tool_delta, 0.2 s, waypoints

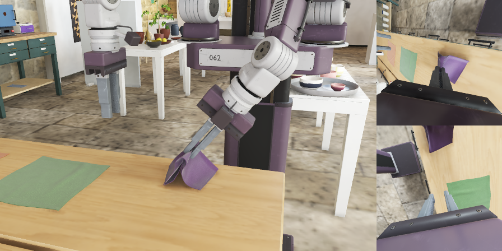R -188 244 777, 0 100 0, -27 0 -96, 30. L 7 306 680, -59 79 18, 75 61 -24, 4. Camera 376, 0 34 94, 100 1 0

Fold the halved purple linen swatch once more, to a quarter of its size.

L500488484500500500502
